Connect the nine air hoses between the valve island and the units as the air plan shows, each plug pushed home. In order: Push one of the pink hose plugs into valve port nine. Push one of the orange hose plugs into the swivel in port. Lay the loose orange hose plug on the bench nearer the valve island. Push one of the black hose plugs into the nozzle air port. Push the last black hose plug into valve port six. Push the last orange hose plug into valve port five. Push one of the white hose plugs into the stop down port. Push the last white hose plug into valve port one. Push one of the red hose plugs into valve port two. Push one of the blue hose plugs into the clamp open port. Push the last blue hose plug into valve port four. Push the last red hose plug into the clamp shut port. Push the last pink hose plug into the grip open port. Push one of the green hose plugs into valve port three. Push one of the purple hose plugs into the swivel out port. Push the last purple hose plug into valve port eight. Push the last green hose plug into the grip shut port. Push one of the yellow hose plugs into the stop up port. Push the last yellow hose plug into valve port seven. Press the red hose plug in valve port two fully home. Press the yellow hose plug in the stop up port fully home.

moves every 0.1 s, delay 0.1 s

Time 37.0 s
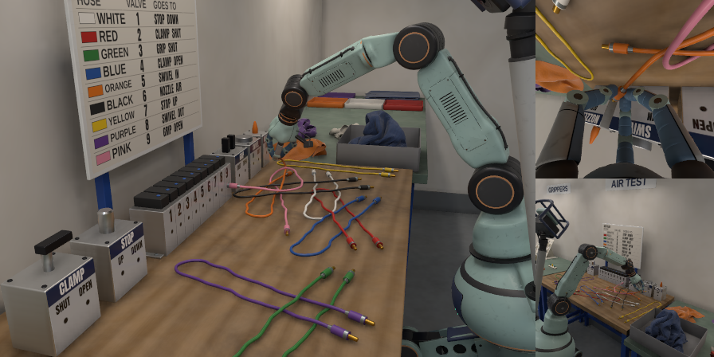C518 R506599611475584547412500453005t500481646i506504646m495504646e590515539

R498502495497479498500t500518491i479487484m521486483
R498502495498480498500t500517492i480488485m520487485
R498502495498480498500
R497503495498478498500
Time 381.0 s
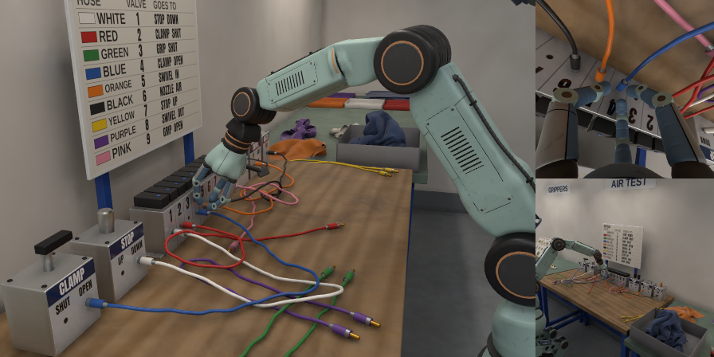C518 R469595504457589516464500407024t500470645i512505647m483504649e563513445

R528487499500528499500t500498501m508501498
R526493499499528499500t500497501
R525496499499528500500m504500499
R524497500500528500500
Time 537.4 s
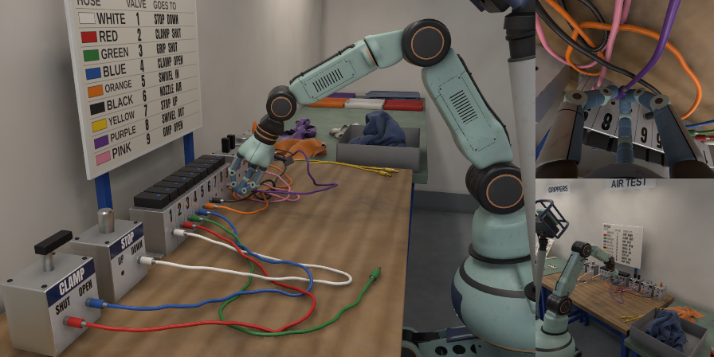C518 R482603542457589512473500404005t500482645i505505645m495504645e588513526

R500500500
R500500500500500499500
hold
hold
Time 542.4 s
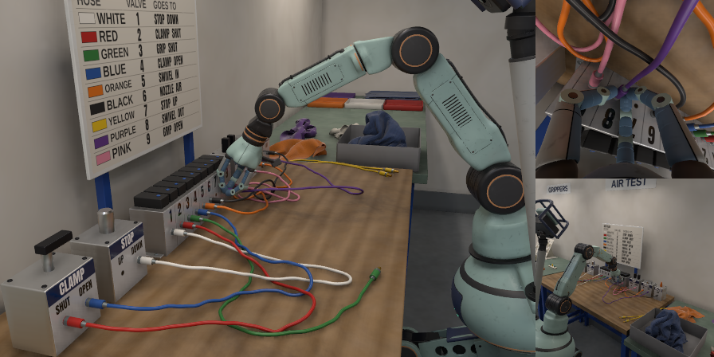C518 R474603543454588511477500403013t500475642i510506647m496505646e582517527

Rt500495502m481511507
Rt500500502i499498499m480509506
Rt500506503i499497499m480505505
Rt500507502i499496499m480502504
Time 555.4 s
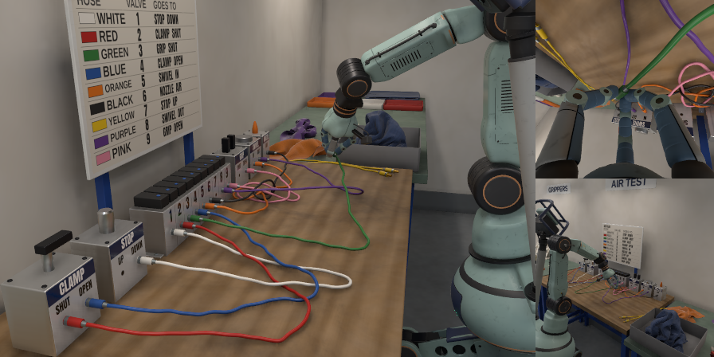C518 R539586571483585550405500468005t500482645i505505645m495504645e627500519

R458498505499474500500t500526485i470481471m531481470
R462500503498474500500t500527484i469480469m532480467
R465501502498475500500
R468503502499477500500
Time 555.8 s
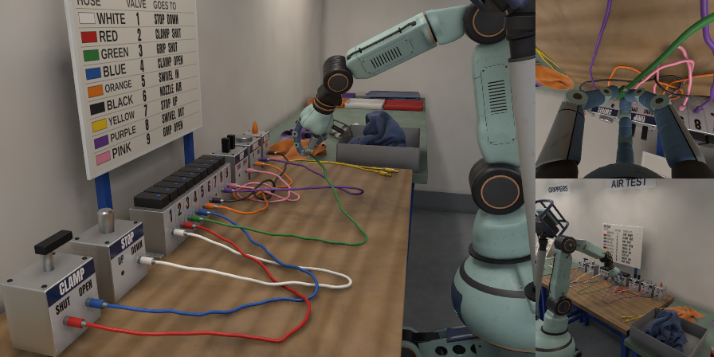C518 R522586572468586539423500436005t500482645i505505645m495504645e618501521

R470504502499478500500
R471506502499479499500
R471508502499479499500
R470513502499479499500
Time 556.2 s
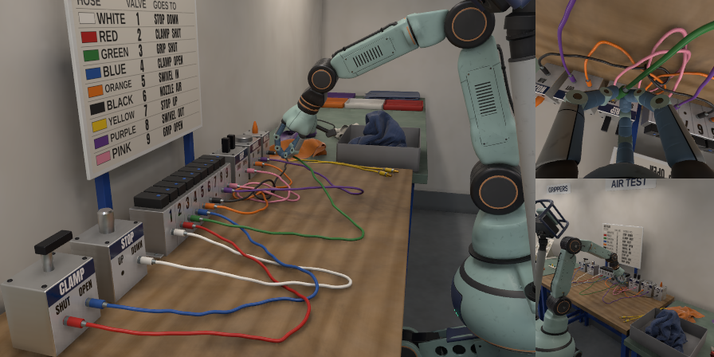C518 R508588572459588526447500415005t500482645i505505645m495504645e609504525

R467519503500479500500
R468525503500483500500
R473529503500489500500
R481526502500494500500
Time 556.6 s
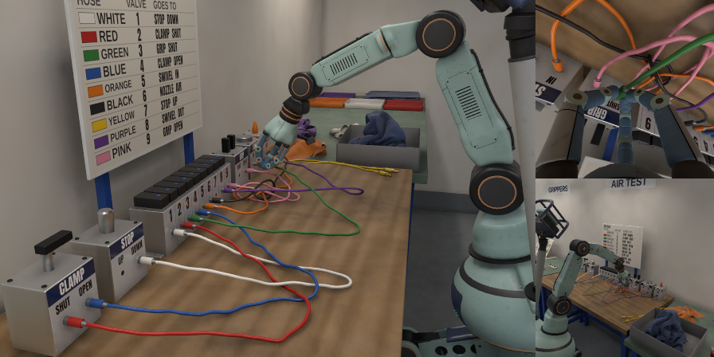C518 R495599573455588514469500405005t500482645i505505645m495504645e596510531

R489518501500497500500
R495510500t500524486i472481473m530482471
R498505500t500519490i477484480m524485479
Ri478485481m524485480
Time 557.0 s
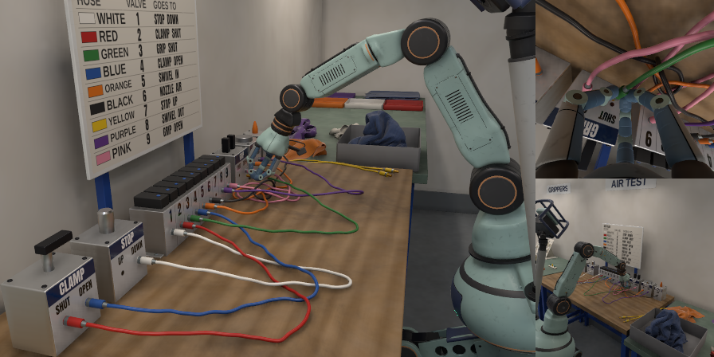C518 R492604574455588513472500404005t500482645i505505645m495504645e591512533

hold
hold
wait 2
R497498500500498501500
R493497500500497502500
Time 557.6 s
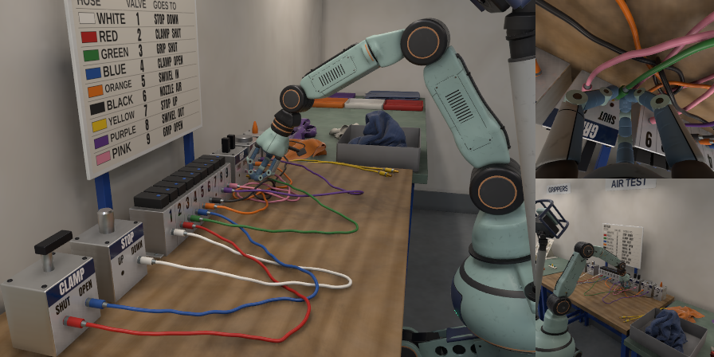C518 R492604574455588513472500404005t500482645i505505645m495504645e591512533

R492497501501497502500
R492499501
R494500501500499501500
R495501501
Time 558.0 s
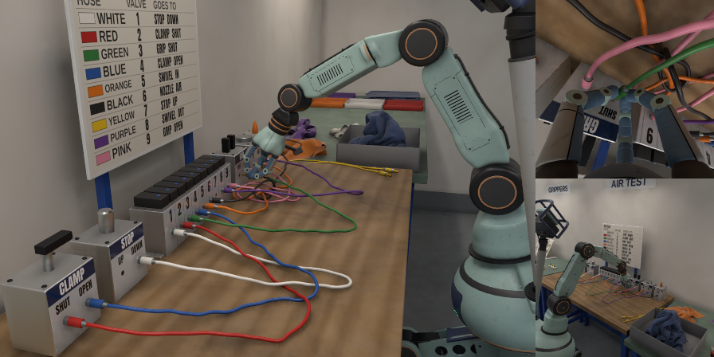C518 R488603574453587512476500403005t500482645i505505645m495504645e590513534

R495501501
R495502500
R496501500
R496500501
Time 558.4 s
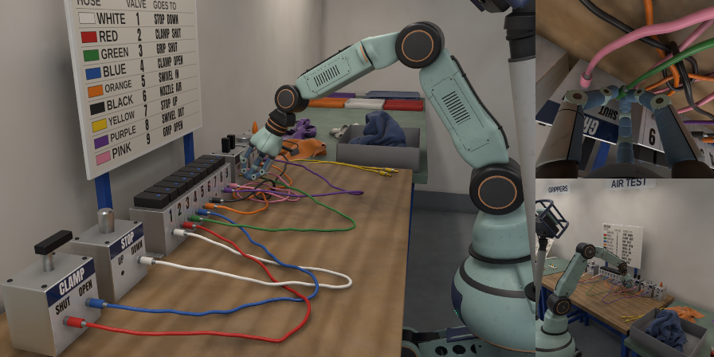C518 R486604574452587512476500403005t500482645i505505645m495504645e588514534

Rt500520489i476484479m525484478
Rt500523487i473482475m528483474
Rt500526485i470481471m531481470
Rt500527484i469480469m532480468
R498500501m532480467
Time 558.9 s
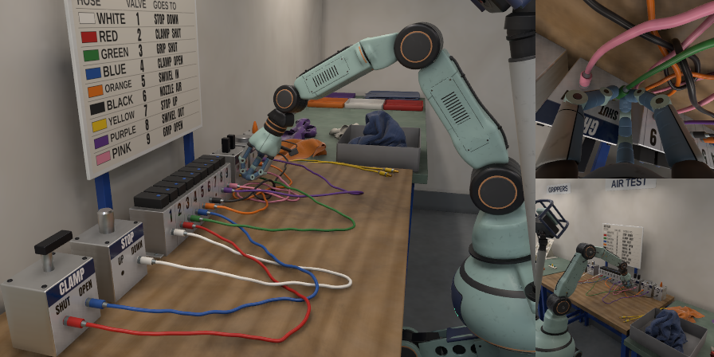C518 R486604574452587512476500403005t500482645i505505645m495504645e588514535

R496500501
R494500502
hold
R497500501
hold
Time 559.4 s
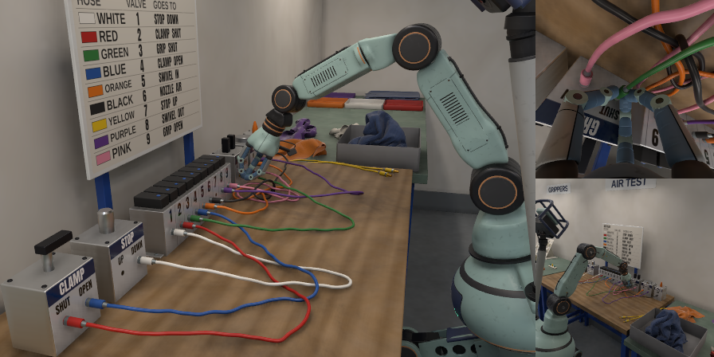C518 R485604575452587512476500403005t500482645i505505645m495504645e587515535

hold
R495500502
R491500503
R489500503
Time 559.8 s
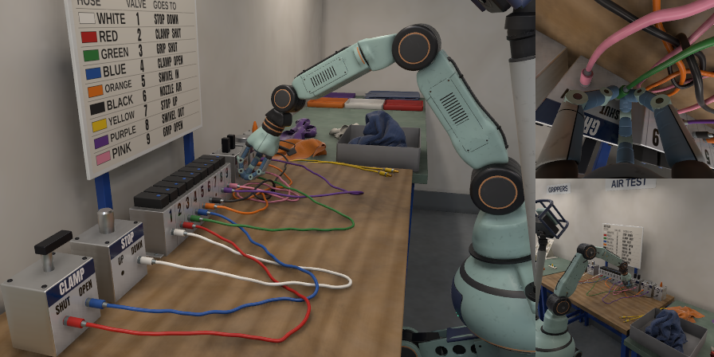C518 R484603575452587512476500403004t500483645i505505645m496504645e587515535

R488500504m531480468
R488501504
R488501504
hold
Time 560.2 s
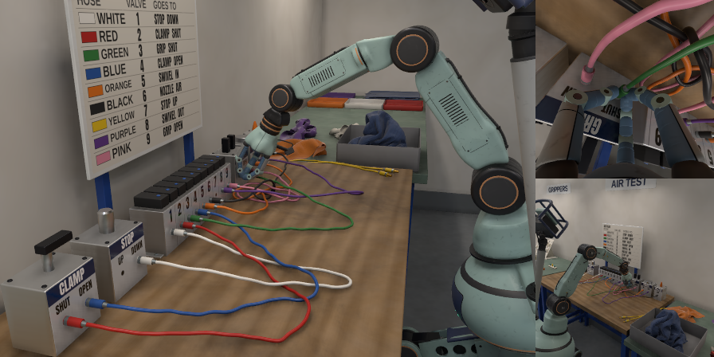C518 R483603575452587512476500403005t500483645i508505645m499504644e585516536

Ri466480468
R492502502
R495502501
R496502501
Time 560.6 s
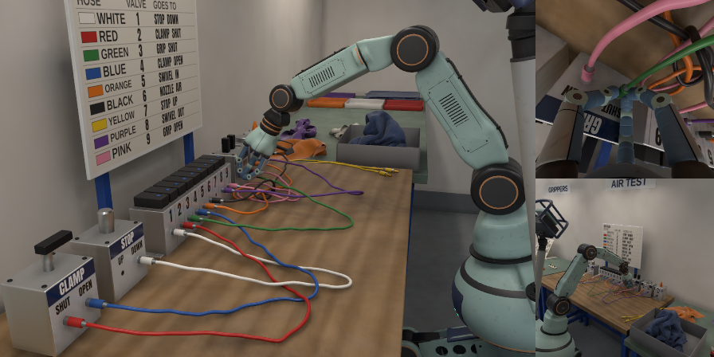C518 R483603575452587512476500403004t500483644i508505645m499504645e586516535

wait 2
R497502501
R498502500
hold
R498501500
hold
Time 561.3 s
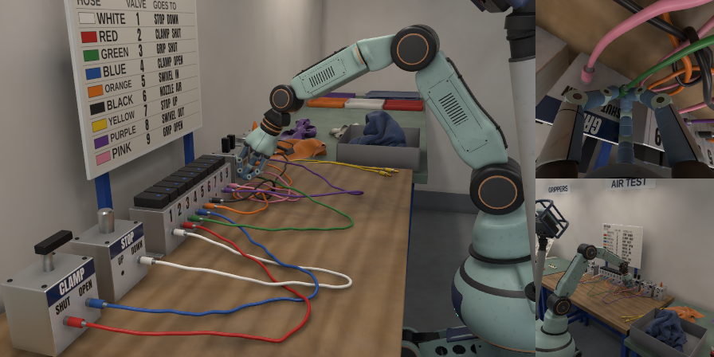C518 R483603575452587512476500403004t500483644i507505645m498504645e586516535

hold
Rt500493499i502500501m492505504
Rt500487498i503501501m487508506
Rt500489497m483511507
Rt500484499m482512507
R498501501t500494502m481511507
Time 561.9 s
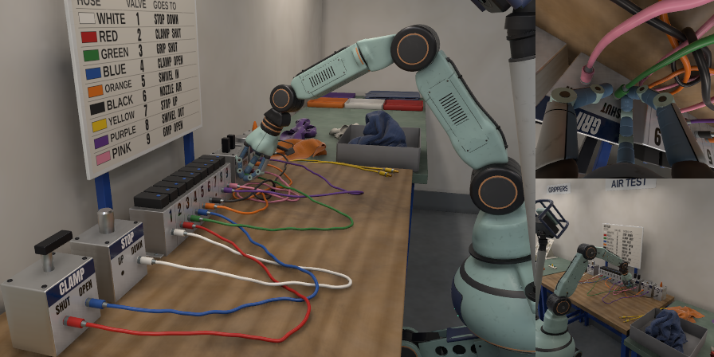C518 R483603575452587512476500403019t500469642i511507647m496508647e586516535

Rt500500503i499498500m480508506
Ri499497500m480505505
Rt500504501i499496500m481502504
Ri500495499m482499503
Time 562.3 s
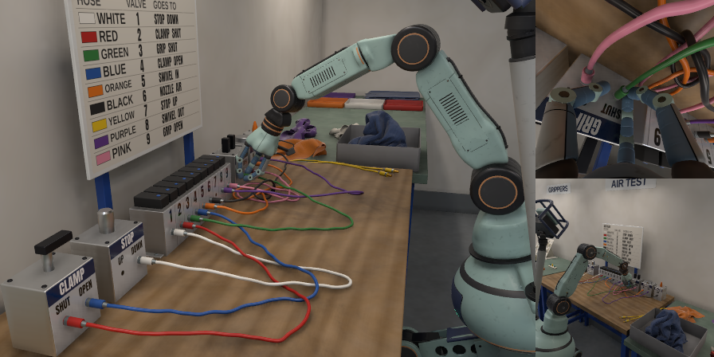C518 R484603575452587512476500403020t500469645i509507647m494509648e587516535

Ri501495499m483498502
Ri502495498m483497502
Ri503497498
R497499502i503498499m481499505
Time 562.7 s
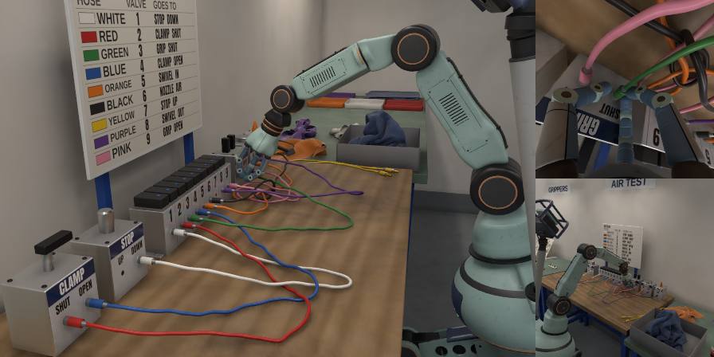C518 R483604575452587511476500403016t500470645i510504646m495505646e586516535

R501492502i503500500m481500506
R507484503500503500500i502501502m483500506
R518478505500511500500i500502502m485501505
R527478507500519499500i498502502m492503504
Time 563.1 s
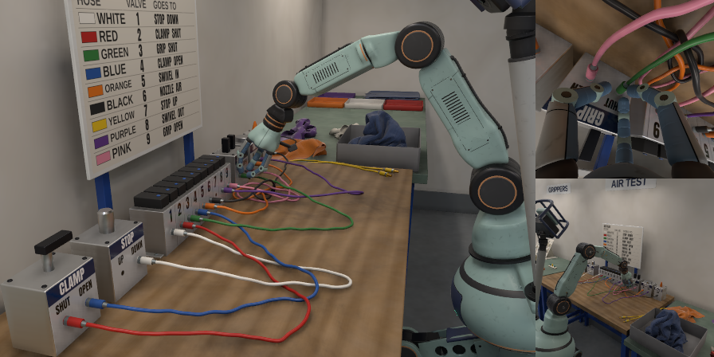C518 R487598576452587515470500405026t500470645i513506647m481505651e591513533

R529483507500524499500t500499500i497501500m506502499
R527489507499526499500t500497501i498499499m511500496
R525493508499527499500m510498495
R526494508500529499500t500497501m506498496
